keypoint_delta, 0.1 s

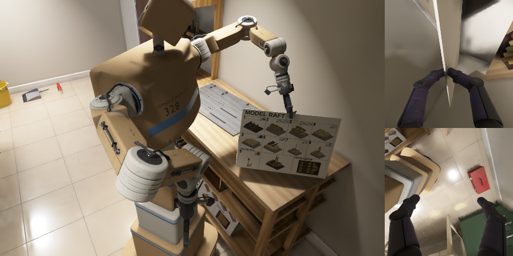R -18 807 512, -4 100 -5, 2 -5 -100, 119, tips 0 -68 146, 0 67 147. L 440 654 967, 24 82 -52, 19 49 85, 0, tips 0 4 145, 0 -9 147. Base. Camera 1010, 0 60 80, 100 -1 0

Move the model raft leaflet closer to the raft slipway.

R500500500500500505500500496t500500500i500500500 L502500513483499492479499493t500473482i500542468 B500500500
